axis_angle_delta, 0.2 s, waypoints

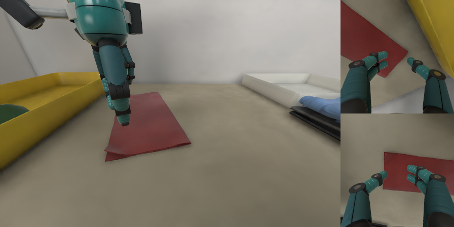R 366 82 72, 0 0 -100, 90 44 0, 42, tips 0 -30 146, 12 29 147, -12 29 147. L 575 159 71, 0 0 -100, 63 78 -1, 42, tips 0 30 145, 12 -29 146, -12 -29 147. Base. Head 0 29. Camera 187 0 157, 88 0 -48, 0 -100 0

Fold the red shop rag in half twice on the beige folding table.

right position: 0.5 -0.2 0.3; rotation: 0.00 0.00 1.00 9.3; gripper: 4.2; thumb: 0.0 0.0 0.0; index: 0.0 -0.1 0.0; middle: 0.0 0.0 0.0
left position: -0.3 -0.1 0.3; rotation: 0.00 0.00 -1.00 1.7; gripper: 4.2; thumb: 0.0 -0.1 0.0; index: 0.0 0.0 0.0; middle: 0.0 0.0 0.0
head: 0.0 0.1
